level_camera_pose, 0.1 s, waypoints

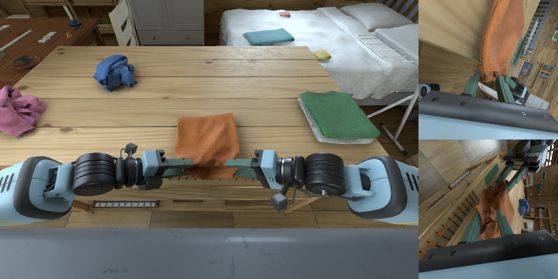R 70 414 192, -82 49 30, -46 -87 17, 36. L -68 415 192, 82 49 30, 46 -87 17, 35. Base. Head 0 55. Camera 1270, 0 82 57, 100 0 0
R517604298418549530454413517036 L483604298582549530546413517035 B500500500 E500500

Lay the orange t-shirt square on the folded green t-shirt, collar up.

R518603299418550529453413517036 L483603299582548530545412517025 E500501
